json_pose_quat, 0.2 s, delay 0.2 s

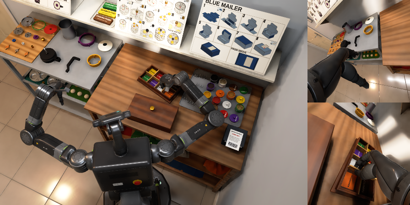R 558 -282 60, -1 3 -100, 77 64 2, 0, tips 15 39 124, 24 53 125, 6 55 125, -10 43 56, -22 42 51. L 479 327 229, 0 0 -100, -100 0 0, 96, tips 15 12 123, 21 -106 124, 4 -106 125, -13 -107 122, -28 -104 102. Base. Camera -338 -150 1471, 49 -3 -87, -11 -99 -3
{"right": {"position": [0.558, -0.282, 0.060], "rotation": [0.011, -0.424, -0.905, -0.013], "gripper": 0.000, "thumb": [0.015, 0.039, 0.124], "index": [0.024, 0.053, 0.125], "middle": [0.006, 0.055, 0.125], "ring": [-0.010, 0.043, 0.056], "little": [-0.022, 0.042, 0.051]}, "left": {"position": [0.479, 0.327, 0.229], "rotation": [0.001, 0.707, -0.707, -0.001], "gripper": 0.096, "thumb": [0.015, 0.012, 0.123], "index": [0.021, -0.106, 0.124], "middle": [0.004, -0.106, 0.125], "ring": [-0.013, -0.107, 0.122], "little": [-0.028, -0.104, 0.102]}, "base": [0.000, 0.000, 0.000]}

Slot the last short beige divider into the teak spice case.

{"right": {"position": [0.558, -0.282, 0.038], "thumb": [0.018, 0.056, 0.118], "index": [0.022, 0.045, 0.122], "middle": [0.006, 0.048, 0.122], "ring": [-0.010, 0.042, 0.056], "little": [-0.021, 0.042, 0.051]}, "left": {"position": [0.480, 0.327, 0.229]}, "base": [0.000, 0.000, 0.001]}
